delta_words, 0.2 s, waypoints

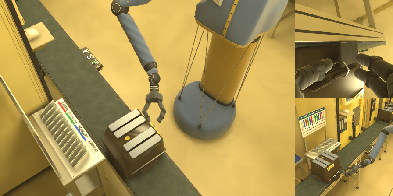R 70 1750 993, -1 30 -95, 96 -27 -10, 42, tips 0 -33 177, 15 32 178, -15 31 178. Base. Camera 1811, 1 84 55, 100 -2 0

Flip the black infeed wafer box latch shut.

R left 9 down 19 near 17 tipnear 1 ccw 3 tipleft 1 close 7t500504500i500497500m500497500 B500500500
